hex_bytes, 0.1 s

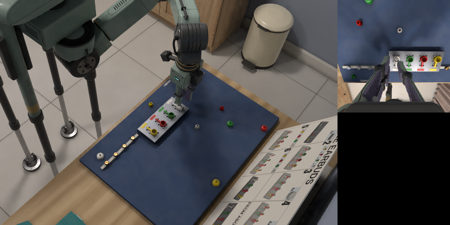R 112 927 704, 0 100 0, -63 0 -77, 19. Base. Camera 1006, 6 82 57, 100 -8 0

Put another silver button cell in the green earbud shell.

7C877E7F5800800800D7E800800800
